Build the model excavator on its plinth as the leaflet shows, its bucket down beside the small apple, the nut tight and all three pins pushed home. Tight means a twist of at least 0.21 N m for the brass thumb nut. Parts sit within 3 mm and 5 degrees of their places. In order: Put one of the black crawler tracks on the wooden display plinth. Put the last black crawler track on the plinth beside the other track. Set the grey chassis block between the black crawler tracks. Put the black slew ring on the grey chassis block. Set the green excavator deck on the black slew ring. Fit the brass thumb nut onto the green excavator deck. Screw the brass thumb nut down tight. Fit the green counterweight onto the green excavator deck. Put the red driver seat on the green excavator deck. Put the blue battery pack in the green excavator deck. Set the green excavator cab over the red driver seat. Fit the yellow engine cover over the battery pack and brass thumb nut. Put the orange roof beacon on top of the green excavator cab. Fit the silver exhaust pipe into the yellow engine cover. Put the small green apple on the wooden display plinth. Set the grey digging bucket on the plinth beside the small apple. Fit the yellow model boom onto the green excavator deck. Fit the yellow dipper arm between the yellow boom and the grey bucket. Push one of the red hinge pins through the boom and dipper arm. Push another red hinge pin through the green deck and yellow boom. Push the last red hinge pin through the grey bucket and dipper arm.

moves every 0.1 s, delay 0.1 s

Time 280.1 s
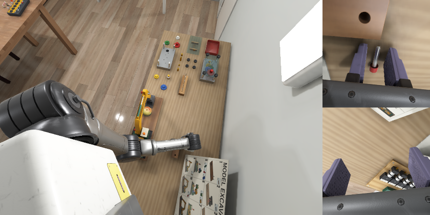C568 R505684172499600498550499413094e437622132 L541731281504599512528487595030e463657266 E561569

L504487499500519498500
L505486500501527498500
L506487499502534498500
L507490499502538497500
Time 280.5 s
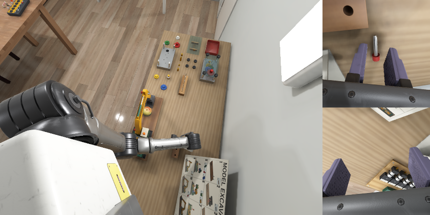C568 R505684172499600498550499413094e437622132 L542726281510599511557485581030e459658272 E561569

L507493499503539498500
L507494499504539499500
L507495498504539499500
L507495498505539500500
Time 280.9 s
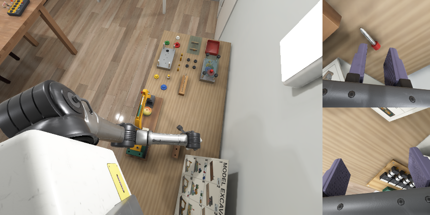C568 R505684172499600498550499413094e437622132 L546722280518598507592480534030e458658284 E561569

L506496498506539501500
L506495498506539501500
L505495499506539502500
L506495499506539503500e512492520
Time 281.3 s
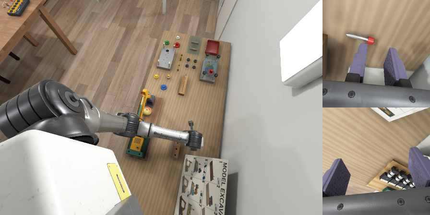C568 R505684172499600498550499413094e437622132 L548720279521598505595481474030e462655295 E561569

L506496499507539504500
L506497498507538505500
L505498499507538505500
L505501499507538506500
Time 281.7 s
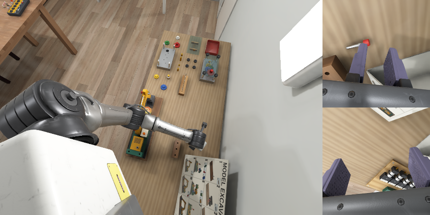C568 R505684172499600498550499413094e437622132 L551719278517599504565492425030e469651303 E561569

L505505499507538508500
L506508498507538509500
L506510499506536509500
L504510500505532509500
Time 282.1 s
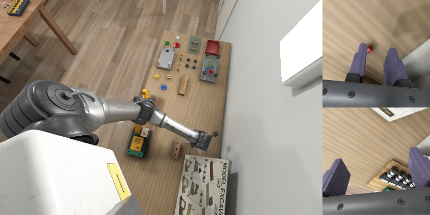C568 R505684172499600498550499413094e437622132 L553722278508599508513507401030e481646305 E561569

L503508500504526508500
L502505499503518506500
L501503499502511503500
L501502500501505501500
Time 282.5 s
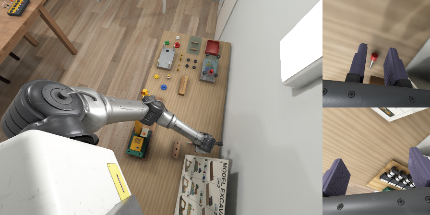C568 R505684172499600498550499413094e437622132 L554725278501599512478512403030e487643303 E561569

hold
hold
L499499500500500500500
L499500500
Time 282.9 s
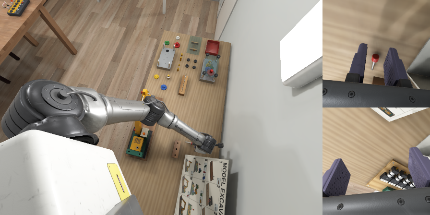C568 R505684172499600498550499413094e437622132 L554725278501599512475512404030e487643303 E561569

hold
L500500499500500500493
L498502500
L495506501
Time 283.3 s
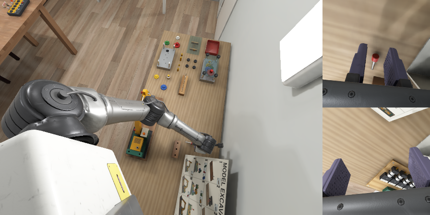C568 R505684172499600498550499413094e437622132 L554725278501599512475512404030e487643303 E561569

L493511502
L492515502
L494514502
L496510501
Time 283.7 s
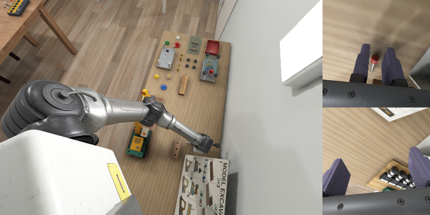C568 R505684172499600498550499413094e437622132 L551730279501599512475512404023e486645302 E561569

L499506500
hold
hold
hold
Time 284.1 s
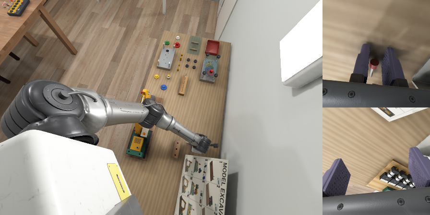C568 R505684172499600498550499413094e437622132 L551732279501599512475512404023e486645301 E561569

L499500501500500500483
hold
L500500500
hold
hold
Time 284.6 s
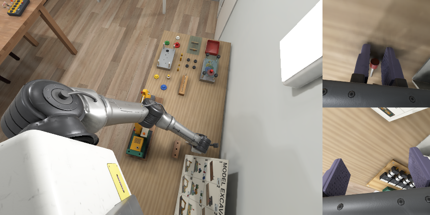C568 R505684172499600498550499413094e437622132 L551732279501599512475512404014e486645301 E561569

hold
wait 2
L500499501
L499495502499499500500
L498490507499496501500
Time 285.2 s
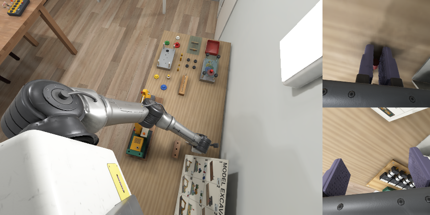C568 R505684172499600498550499413094e437622132 L551732279501599512475512404012e485645302 E561569

L495483516498490502500e489500516
L491476526496484503500
L484470536494476504500
L480465543494470506500
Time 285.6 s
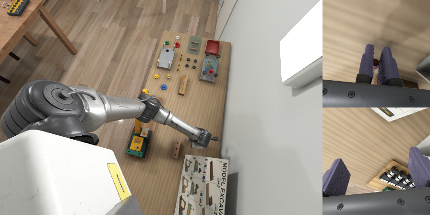C569 R505684172499600498550499413094e437622132 L548723287496600507493507400012e478644312 E561569

L477463546494467507500
L474462546494464507500
L470462544495463508500
L469462543496462509500
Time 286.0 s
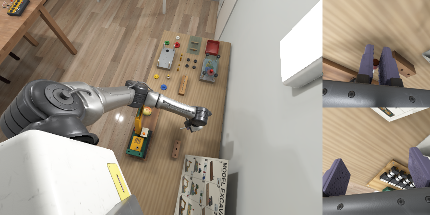C568 R505684172499600498550499413094e437622132 L537707307486599494543500410012e464640327 E561569

L467461541496462509500
L465460539496462509500e462490519
L462460537497461510500
L461460534498460511500
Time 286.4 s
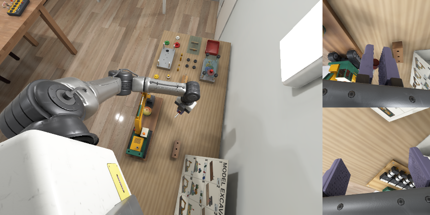C568 R505684172499600498550499413094e437622132 L523689324482596479585504447012e448635336 E561569

L459460532498460511500e459476524
L457461530498461511500e456470525
L455460528499461512500e453461526
L454462524499461512500e451457522
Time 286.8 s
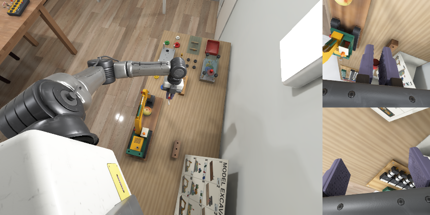C568 R505684172499600499550499413094e437622132 L505672338483593466598519503012e429622347 E561569

L452466523499460512500e449459514
L451474520498461512500e449463505
L454486516499465511500e454464501
L457495513499469510500e460462500
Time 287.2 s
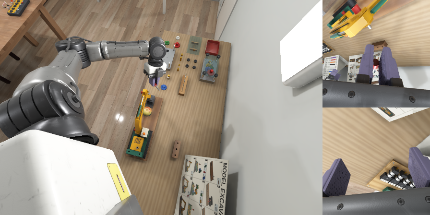C568 R505684172499600498550499413094e437622132 L484659348490590457576535555012e408605350 E561569

L459506511499471509500e465466497
L460520510500472509500e471479492
L466536507500477508500
L475548504500484505500
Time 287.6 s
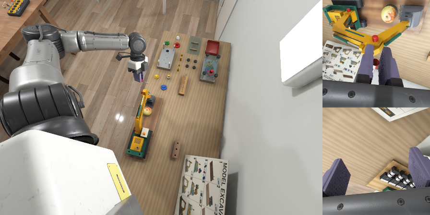C568 R505684172499600498550499413094e437622132 L467665352497589454540543581012e395597347 E561569

L485554502500489503500
L491555500500494502500
L494552500501497501500
L495548500501497501500
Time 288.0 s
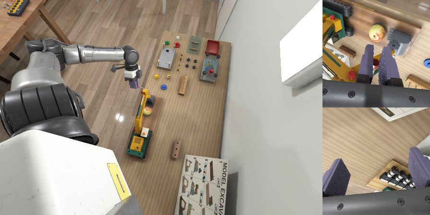C568 R505684172499600498550499413094e437622132 L460688353500588453526546585012e397611341 E561569

L496542500501498501500
L497535500501499501500
L498526500
L498517500500499500500
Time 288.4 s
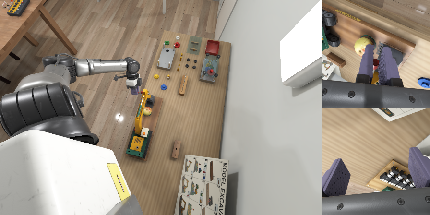C568 R505684172499600498550499413094e437622132 L459705353500588453523546586012e402621336 E561569

L499509500
hold
hold
hold
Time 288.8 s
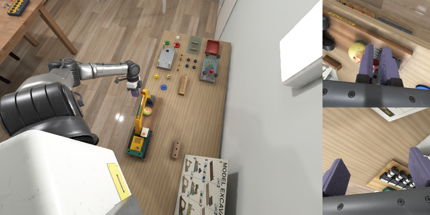C568 R505684172499600498550499413094e437622132 L458709353501588453523546586012e403623336 E561569

L500500500
L502502501
L503504502
L504504502
L503504501
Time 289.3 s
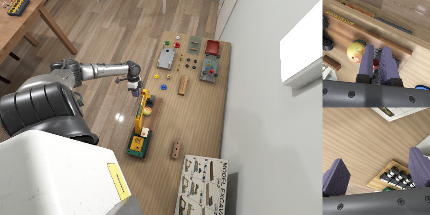C568 R505684172499600498550499413094e437622132 L460710354501588453523546586012e404624335 E561569

L503504501501500500500
L504504501
L504502500
L504500500
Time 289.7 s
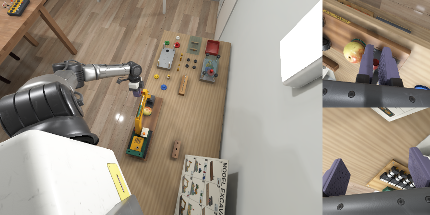C568 R505684172499600498550499413094e437622132 L461711354501589454522545586012e406625335 E561569

L504500499
L504500499
L504500499
L505500499
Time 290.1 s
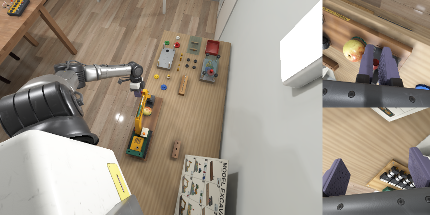C568 R505684172499600498550499413094e437622132 L463711354501589454523545586012e407626335 E561569

L506500499
L506500499
L505500499
L504500498
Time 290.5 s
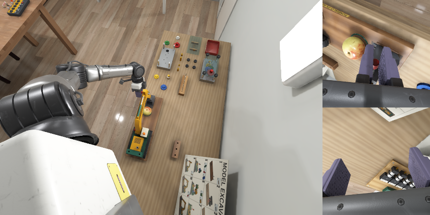C568 R505684172499600498550499413094e437622132 L465711353501589454523545587012e408627335 E561569

L505500498
L505500498
L505500499
L505500499
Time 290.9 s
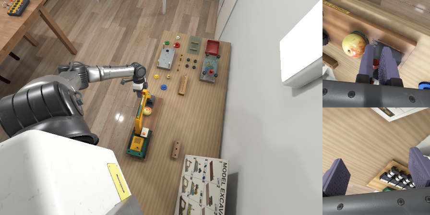C568 R505684172499600498550499413094e437622132 L468711352501589454523545586012e409627335 E561569

L505500499
L505500498
L505500498
L505500498
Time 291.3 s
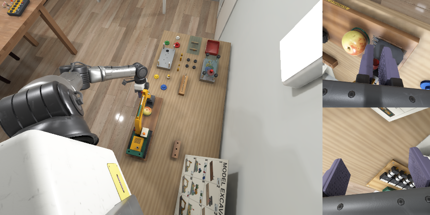C568 R505684172499600498550499413094e437622132 L470711352501589454522545587012e411628335 E561569

L505500498
L505500499
L503500499
hold
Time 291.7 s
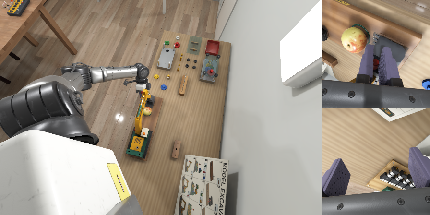C568 R505684172499600498550499413094e437622132 L471711351501589454523545586012e412629335 E561569

hold
L500500500500500500512
hold
hold
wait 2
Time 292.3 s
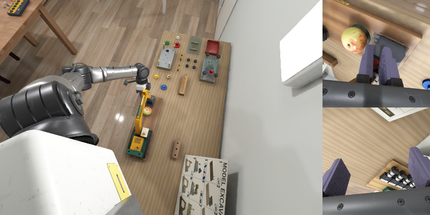C568 R505684172499600498550499413094e437622132 L471711351501589454522545587017e412629335 E561569

hold
L499500500
L495500501
L490498503
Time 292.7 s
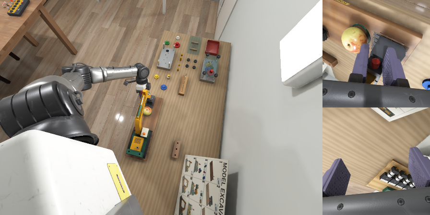C568 R505684172499600498550499413094e437622132 L471711351501589454523545586024e411628335 E561569

L481494505
L473488507
L467480508
L465474509
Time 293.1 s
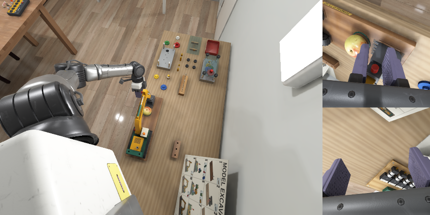C568 R505684172499600498550499413094e437622132 L460706354501589454522545587024e402621337 E561569

L465472509
L468474508
L476480506
L486488504
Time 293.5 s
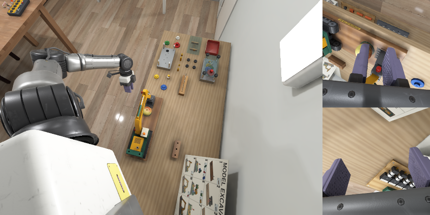C568 R505684172499600498550499413094e437622132 L447696357501589454522544587024e392608339 E561569

L494494501
L498498500
hold
hold
